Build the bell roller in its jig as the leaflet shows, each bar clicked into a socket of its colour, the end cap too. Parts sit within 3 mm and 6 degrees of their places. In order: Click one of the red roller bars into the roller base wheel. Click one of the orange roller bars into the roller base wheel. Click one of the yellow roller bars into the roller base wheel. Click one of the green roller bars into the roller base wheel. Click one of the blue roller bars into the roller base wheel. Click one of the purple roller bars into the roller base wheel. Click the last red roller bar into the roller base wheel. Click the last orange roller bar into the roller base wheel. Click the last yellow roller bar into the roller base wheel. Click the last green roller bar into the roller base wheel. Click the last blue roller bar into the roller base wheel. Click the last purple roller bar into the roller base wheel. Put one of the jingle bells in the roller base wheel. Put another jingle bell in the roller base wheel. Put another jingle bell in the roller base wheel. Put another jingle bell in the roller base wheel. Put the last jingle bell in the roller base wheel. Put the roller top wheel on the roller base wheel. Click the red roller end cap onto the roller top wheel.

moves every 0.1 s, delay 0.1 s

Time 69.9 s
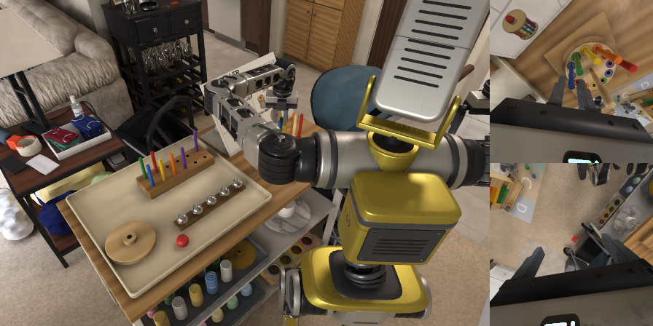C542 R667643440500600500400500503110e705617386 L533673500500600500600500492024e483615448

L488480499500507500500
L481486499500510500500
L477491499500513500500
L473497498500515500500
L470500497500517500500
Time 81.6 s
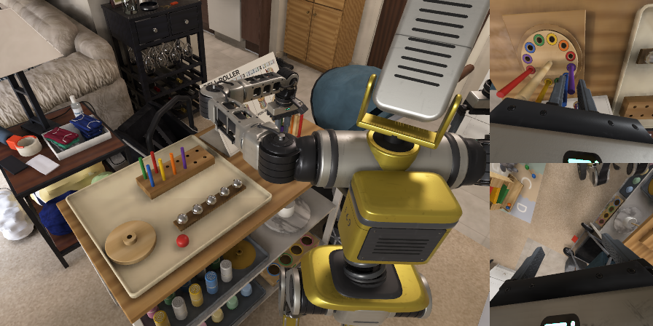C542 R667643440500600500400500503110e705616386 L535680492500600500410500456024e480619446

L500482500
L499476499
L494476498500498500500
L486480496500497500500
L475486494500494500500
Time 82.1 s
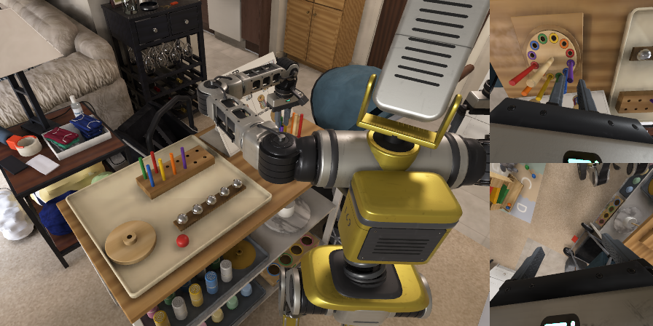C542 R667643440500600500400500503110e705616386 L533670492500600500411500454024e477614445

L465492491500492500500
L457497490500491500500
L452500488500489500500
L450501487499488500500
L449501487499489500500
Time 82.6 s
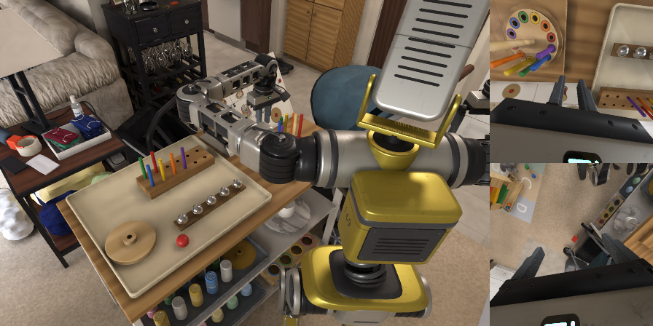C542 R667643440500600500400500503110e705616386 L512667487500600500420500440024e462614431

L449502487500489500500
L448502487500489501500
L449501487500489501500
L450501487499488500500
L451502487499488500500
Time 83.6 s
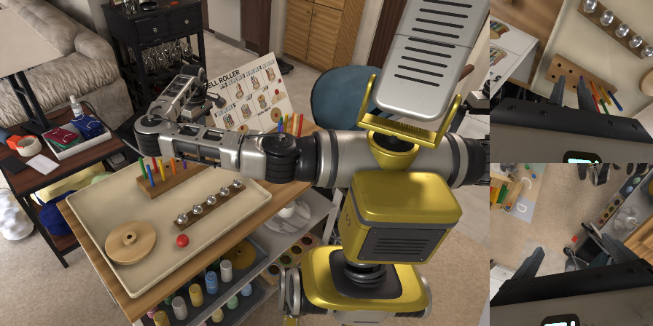C542 R667643440500600500400500503110e705616386 L457668473500600500453500412024e447615401

L450502487500489500500
L450502487500489501500
L453504488500490501500
L459508490500491500500
L468513492500492500500
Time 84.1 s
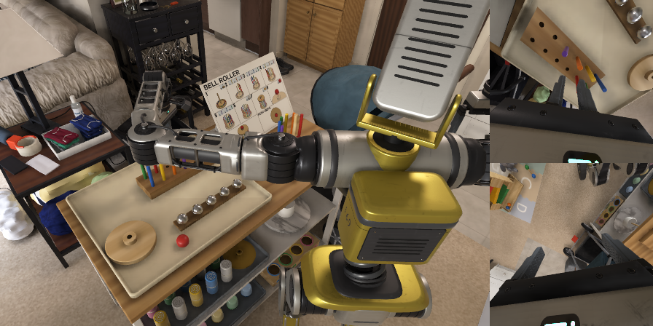C542 R667643440500600500400500503110e705616386 L431670466500600500471500404024e446615396

L477518494500494501500
L487523498
L494526499
L498525500
L500521500
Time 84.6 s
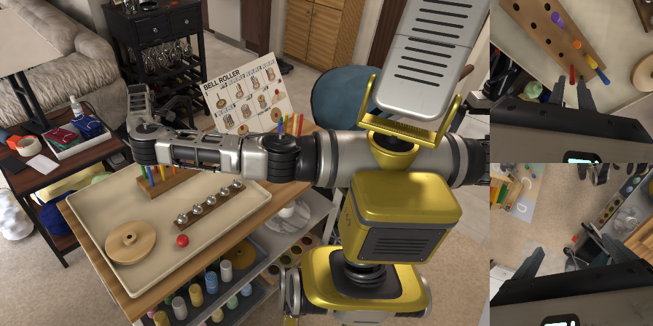C542 R667643440500600500400500503110e705616386 L422682464500600500478500403024e446617397

L501514500
L500509500500499500500
L500504500
hold
hold
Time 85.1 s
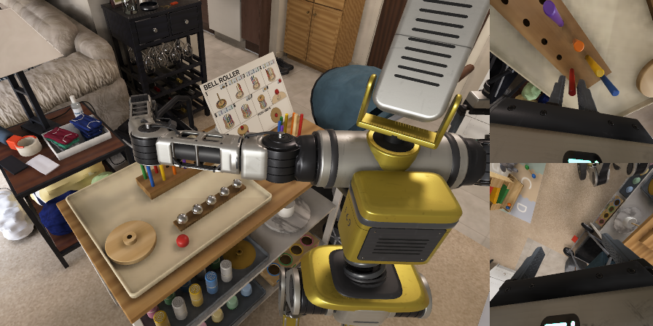C542 R667643440500600500400500503110e705616386 L422687464500600500478500402024e446618398

L500500500500500500476
hold
hold
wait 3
L500496500
L500491500
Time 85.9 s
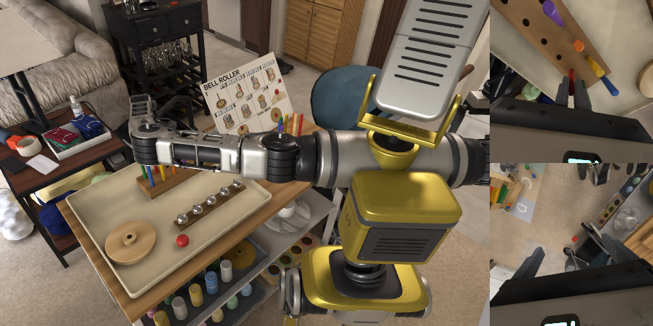C542 R667643440500600500400500503110e705616386 L422687464500600500478499402011e446618398

L500482500
L500475500
L502473501
L505474503500501500500
L511480507500502500500
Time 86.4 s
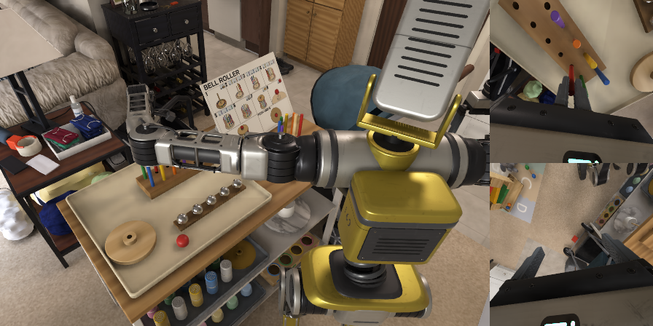C542 R667643440500600500400500503110e705616386 L422676465500600500478500402011e446616397

L518487511500502500500
L527494517500503500500
L535498521500503500500
L541500521500504500500
L545500519500504499500
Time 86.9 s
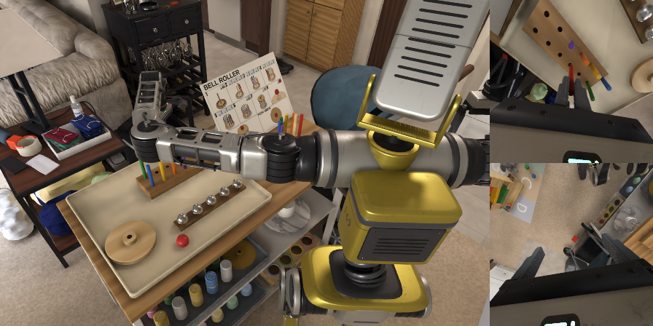C542 R667643440500600500400500503110e705616386 L436671473500600500473500404011e447616402

L548501513500505499500
L550501508500505500500
L550501504500504500500
L550501502500504499500
L550501502500505499500e504499513
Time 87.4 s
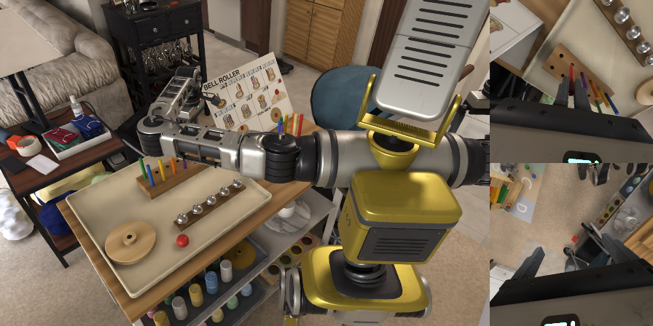C542 R667643440500600500400500503110e705616386 L462671478500600500466500406011e449617408

L550500502500505500500e506498516
L550500501500504500500
L550501500499504499500
L550501501499504499500
L550501501500504500500
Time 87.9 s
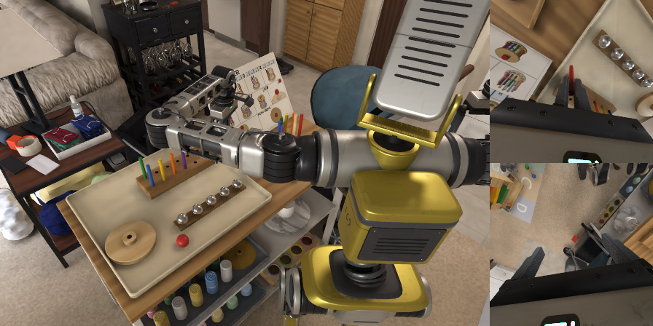C542 R667643440500600500400500503110e705616386 L489672479500600500458500409011e454618418

L550501501500505500500
L550500502500505500500
L550500502500504500500e521500529
L549500502500504499500
L546500502500504499500
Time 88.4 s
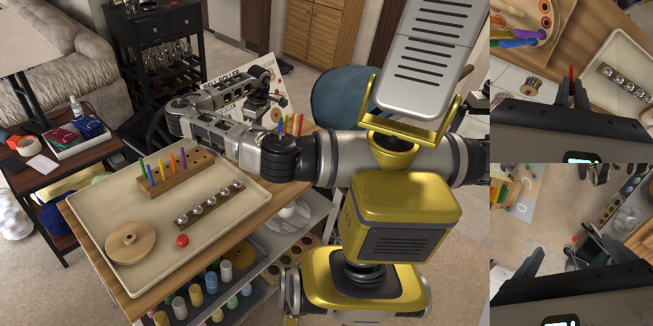C542 R667643440500600500400500503110e705617386 L517672479500600500450500413011e464619433

L543500503500504500500
L537501507500504500500
L530502510500503499500
L522502512501502499500
L516502512501502500500
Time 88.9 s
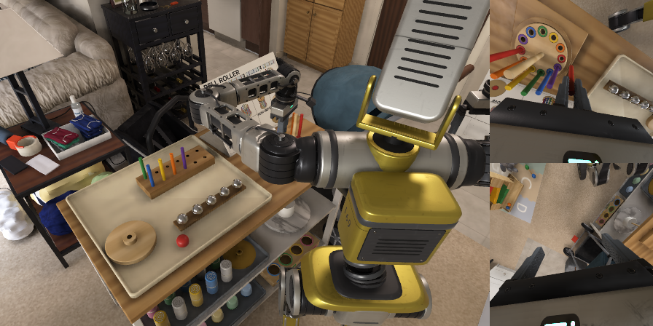C542 R667643440500600500400500503110e705617386 L537672483500600499445500417011e477620444

L510502509
L505502506500501500500
L502503503
L500504501
L500503501
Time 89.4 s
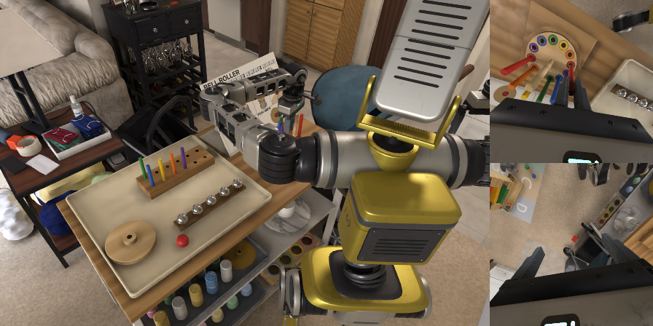C542 R667643440500600500400500503110e705617386 L541674486500600500443500418011e480621446

L500502500
L500501500
hold
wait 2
L500501500
L500504500
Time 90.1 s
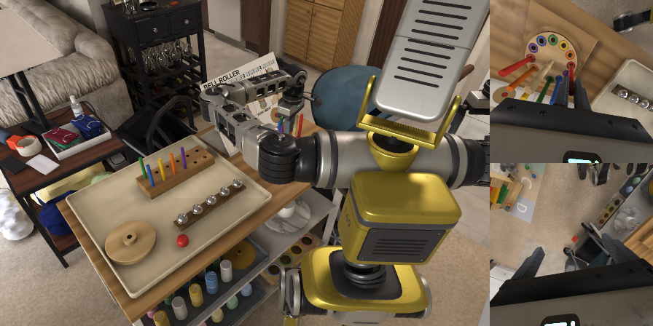C542 R667643440500600500400500503110e705617386 L540675487500600500443500418011e481621446

L500506501
L500505501
L500505500
L500505500
L500504500
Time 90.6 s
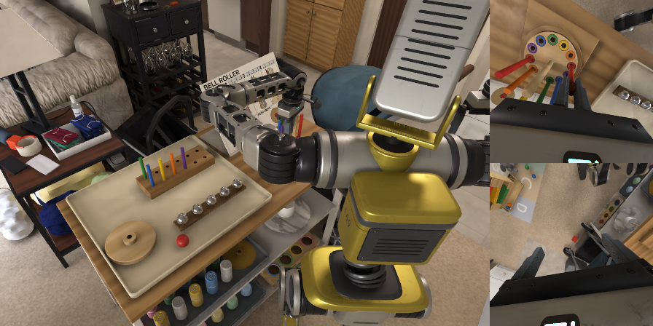C542 R667643440500600500400500503110e705617386 L540677487500600500443500418011e481622446

L500504500
L500504500
L499504500
L499503500
L499503500
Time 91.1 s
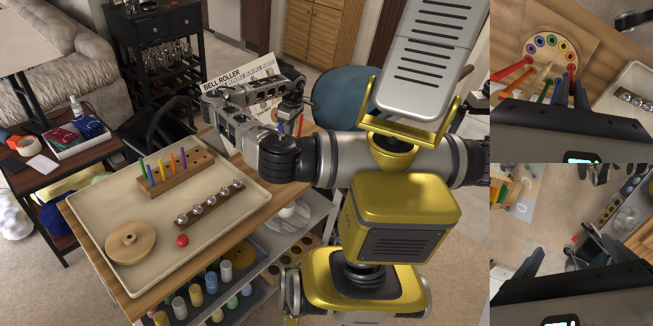C542 R667643440500600500400500503110e705617386 L540679487500600500443500418011e481623446

L500503500
L500503500
L500503500
hold
L500504500
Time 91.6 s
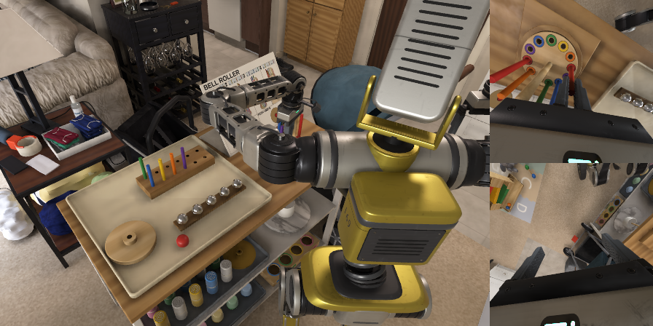C542 R667643440500600500400500503110e705617386 L541680487500600500443500418011e481624446

L500504500
L500505500
L499506500
L499507500
L500500501
hold
L500501500
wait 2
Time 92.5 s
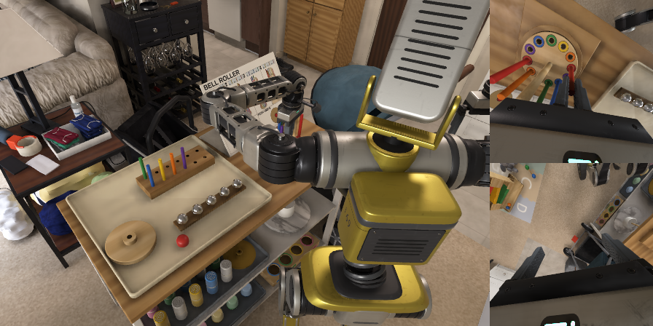C542 R667643440500600500400500504110e705617386 L541680487500600500443500418011e481624446

hold
hold
L499500500
hold
L499499500
hold
L500498500
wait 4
L500500500
L500500500500500500514
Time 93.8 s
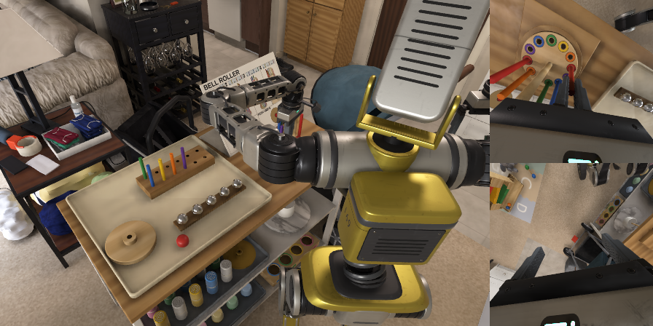C542 R667643440500600500400500503110e705617386 L541680487500600500443500418011e481624446

hold
hold
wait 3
L500497500
L500491500
L500482500
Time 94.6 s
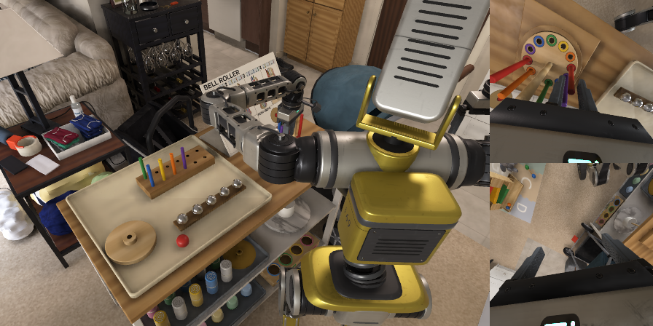C542 R667643440500600500400500503110e705617386 L541679487500600500443500418025e481623446

L499476500
L494476498500499500500
L486480497500498500500
L475486494500497500500
L464491492500496500500
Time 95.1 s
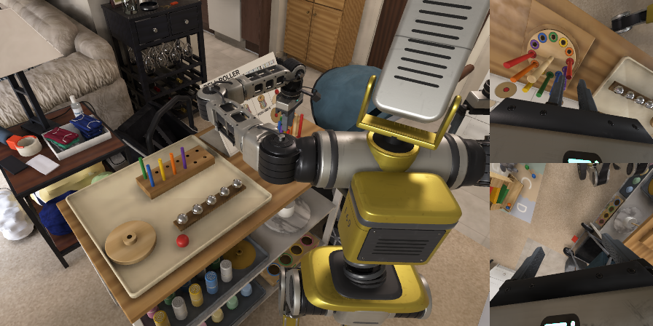C542 R667643440500600500400500503110e705617386 L536668486500600500445500417025e476618444

L456497490500495500500
L452501488500494500500
L450502487499494500500
L450502488499494500500
L450502488500494501500
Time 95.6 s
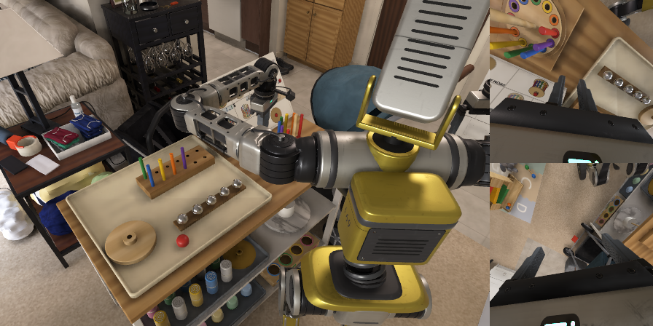C542 R667643440500600500400500503110e705617386 L512667480501600500454500411025e459618427

L450503487500495501500
L450502488500494500500
L450502488500494500500
L449502488500494500500
L449502488499494500500
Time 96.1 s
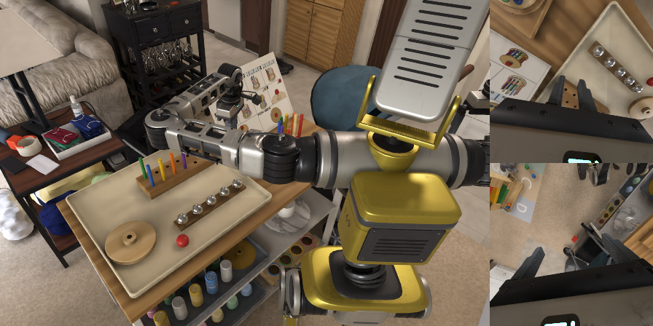C542 R667643440500600500400500504110e705617386 L484668473500600500463501407025e449617408

L450501488499494501500
L450501488500494501500
L450502488500494500500
L451503488500494500500
L454505489500495501500
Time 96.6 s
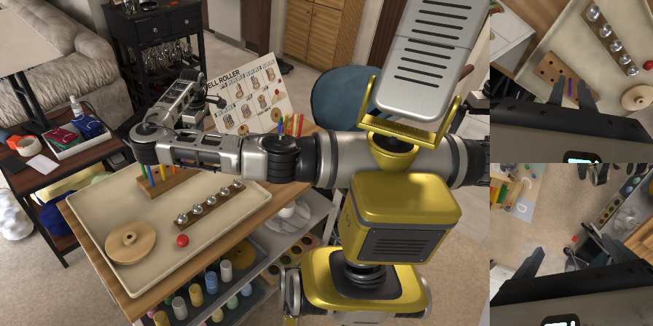C542 R667643440500600500400500503110e705617386 L457669467501600500474500403025e446616395

L459507491500495501500
L467512493500496500500
L476518494500497500500
L486524496
L494526499
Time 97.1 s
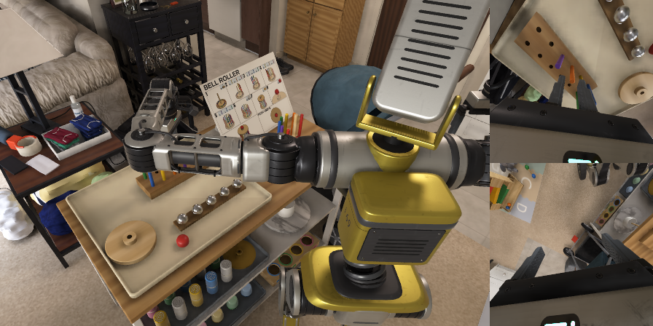C542 R667643440500600500400500503110e705617386 L439676462500600500481500402025e445616391

L499524501
L500521500
L500514500
L500509500
hold
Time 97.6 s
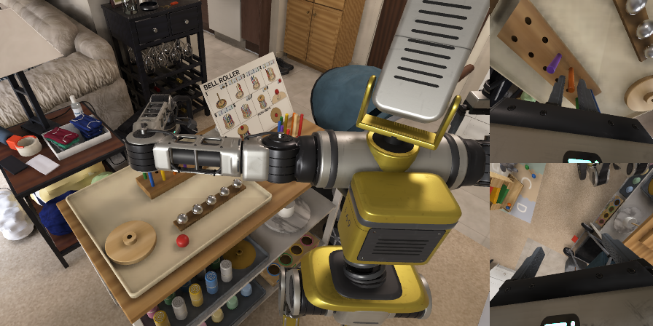C542 R667643440500600500400500503110e705617386 L438686462500600500481500402025e445617392

hold
hold
L500500500500500500475
hold
hold
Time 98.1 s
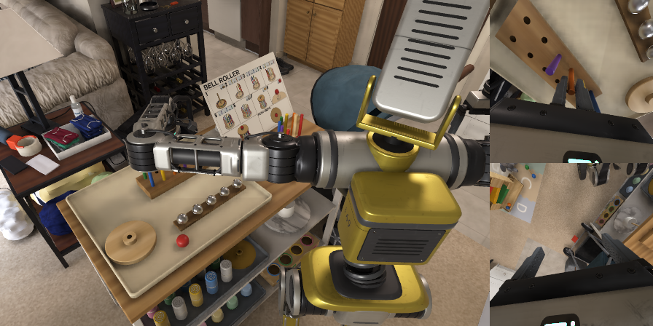C542 R667643440500600500400500503110e705617386 L438687462500600500481500402011e445617392

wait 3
L500496500
L500491500
L500482500
L501475500
L503472500
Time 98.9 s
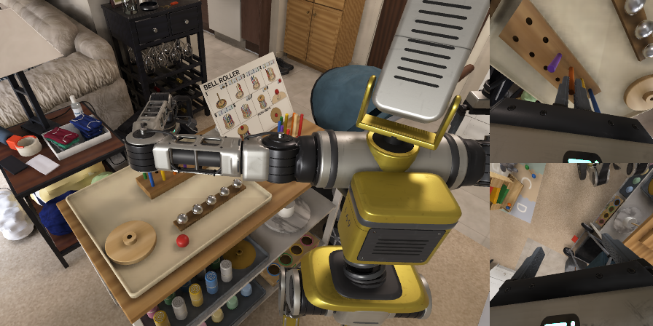C542 R667643440500600500400500503110e705617386 L438682462500600500481500402011e445616391

L507474500
L515481501
L524489502500499500500
L535495503
L543499504
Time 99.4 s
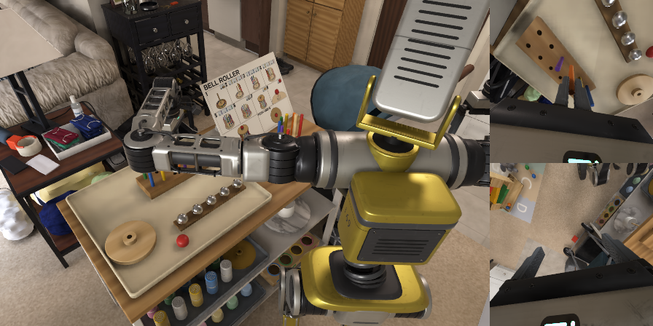C542 R667643440500600500400500503110e705617386 L446671463500600500482500402011e445615391

L548500505500499500500
L551500505
Re501500500 L552501505e503501519
L551501505500499499500e504500522
L551500506e506501526
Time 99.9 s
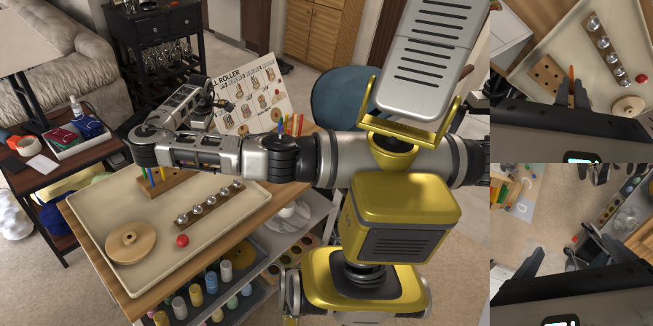C542 R667643440500600500400500504110e705617386 L473671465499600500483500401011e447616400

L552501505e508503530
Re500500500 L552500505500499500500
L551500505
L551501505
L551501505500499499500
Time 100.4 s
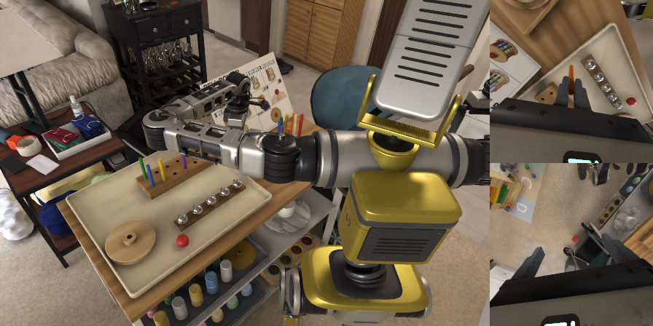C542 R667643440500600500400500503110e705617386 L501672468499600500485500401011e453618417

L551500506
L551500506
L551500506500499500500
L550500506
L547501508
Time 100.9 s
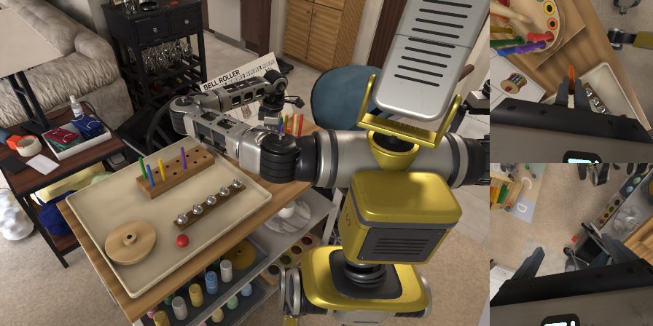C542 R667643440500600500400500504110e705617386 L529672471500600500487500401011e468620437

L541502511500499499500
L532502516
L523502521
L514501522
L507501519501499500500
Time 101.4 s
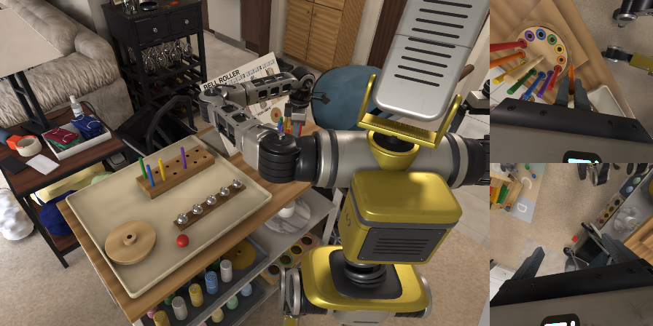C542 R667643440500600500400500503110e705617386 L547673479500600499488499401011e483622448

L502501514
L500501508500500500500
L500503504
L500504501
L500504500
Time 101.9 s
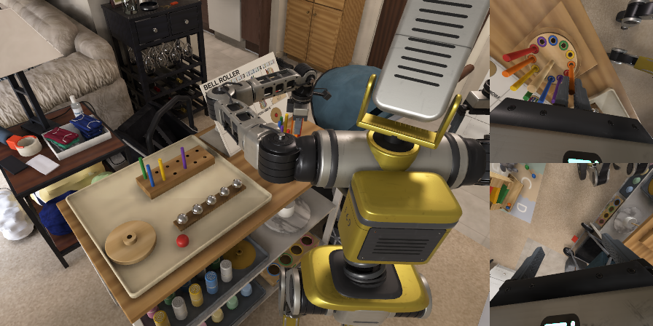C542 R667643440500600500400500503110e705617386 L548674485500600500488500401011e485622449

L500503499
hold
hold
hold
L500501500
L500503500
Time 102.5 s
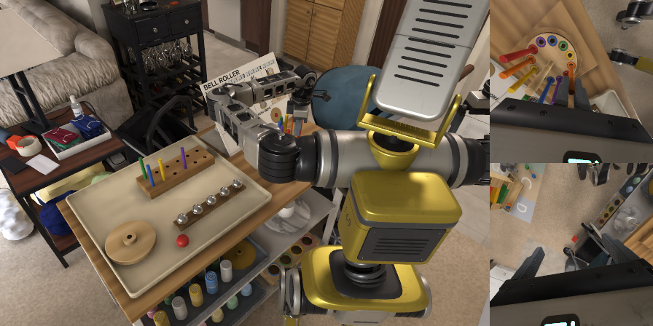C542 R667643440500600500400500503110e705617386 L548675485500600500488500401011e485622449

L499505500
L499506500
L500505500
L500504500
L500504500
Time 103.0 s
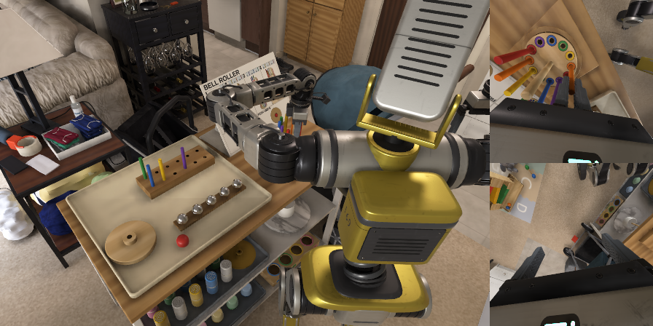C542 R667643440500600500400500503110e705617386 L548677485500600500488500401011e485624449

L500504500
L500504500
L500504500
L500503500
L501503500
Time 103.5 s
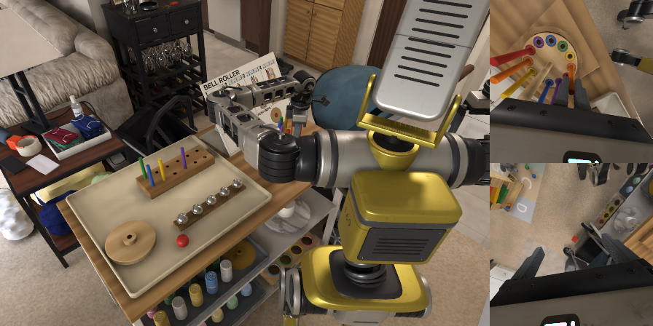C542 R667643440500600500400500503110e705617386 L548679485500600500488500401011e485624449

L501503500
L500502500
L499503500
L499504500
hold
L500505500
